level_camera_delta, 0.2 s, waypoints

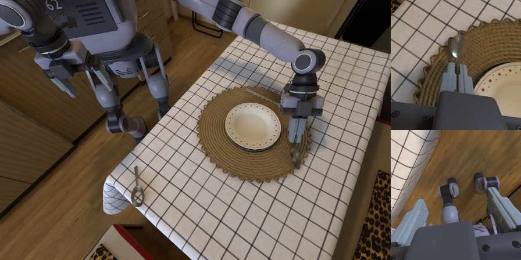R -321 344 340, 0 100 0, -99 0 -16, 94. L 254 486 231, -3 76 -65, -98 12 18, 6. Camera 538, -7 87 48, 100 8 0

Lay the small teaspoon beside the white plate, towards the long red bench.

L499514501500500500494
